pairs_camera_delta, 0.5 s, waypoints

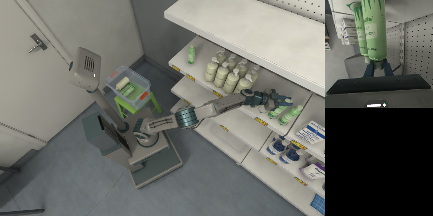R 662 -34 893, 99 10 -3, 11 -89 45, 24. Base. Camera 1890, -9 -46 -88

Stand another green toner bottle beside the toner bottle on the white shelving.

position x=-6 y=+1 z=+1 rotation rx=+0.0 ry=-0.1 rz=-0.1 grip=+12 | base forward=+0 left=+0 turn_left=+0.0
